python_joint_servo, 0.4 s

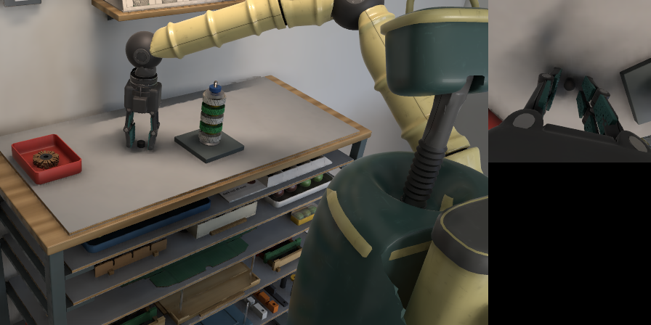R joints 131 -5 52 83 -38 -65 90, 713 232 33, 0 0 -100, -49 -87 0, 40. Torso joints 455. Camera -475 659 756, 73 -45 -52, -46 -88 12
arm.servo_j([2.284, -0.090, 0.906, 1.442, -0.665, -1.130, 1.573])
arm.gripper.move(0.040)
torso.move(0.455)

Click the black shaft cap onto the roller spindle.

arm.servo_j([2.279, -0.091, 0.903, 1.445, -0.668, -1.124, 1.565])
arm.gripper.move(0.000)
